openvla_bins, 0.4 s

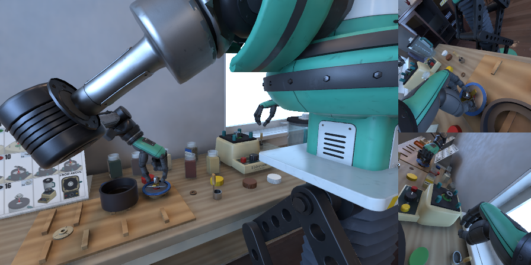R 311 -46 958, -23 94 25, -97 -24 0, 10, tips 15 35 124, 21 59 125, 4 60 125, -12 60 122, -27 62 109. L -140 147 625, 3 97 24, -100 2 3, 17, tips 15 -25 124, 15 -70 126, 7 -44 71, -10 -41 62, -22 -40 56. Base. Camera 343, -3 -97 -24

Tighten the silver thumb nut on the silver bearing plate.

128 128 128 128 128 128 26 128 128 128 128 128 128 128 128 128 128 128 128 128 128 128 128 126 128 126 81 117 45 128 128 128 128 128 128 127 128 129 128 128 130 128 129 129 128 128 128
